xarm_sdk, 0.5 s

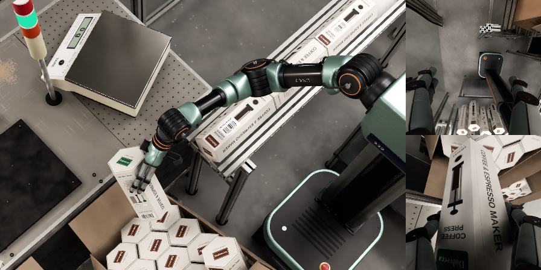R 603 -525 1051, 52 -3 -85, 72 55 42, 102, tips 0 -58 147, 12 59 147, -12 63 149. L 314 325 1269, 0 0 -100, 0 -100 0, 126, tips 0 75 145, 12 -74 147, -12 -74 147. Camera 983 -82 2796, -32 -21 -92, -71 70 8
right.set_servo_cartesian([602.8, -525.1, 1050.9, 153.9, 18.2, 118.7])
right.set_gripper_position(688)
right.move_thumb(0.0, -58.4, 146.8)
right.move_index(11.5, 58.6, 147.2)
right.move_middle(-11.5, 63.1, 149.4)
left.set_servo_cartesian([314.5, 324.8, 1268.7, -180.0, 0.2, 0.0])
left.set_gripper_position(850)
left.move_thumb(0.0, 75.1, 145.4)
left.move_index(11.5, -74.1, 146.5)
left.move_middle(-11.5, -74.1, 146.5)

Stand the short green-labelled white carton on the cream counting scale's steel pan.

right.set_servo_cartesian([593.0, -541.2, 1174.7, 161.4, 24.1, 110.9])
right.set_gripper_position(587)
right.move_thumb(0.0, -34.7, 147.0)
right.move_index(11.5, 38.4, 148.2)
right.move_middle(-11.5, 55.2, 151.5)
left.set_servo_cartesian([314.4, 325.4, 1268.6, -180.0, 0.1, 0.0])
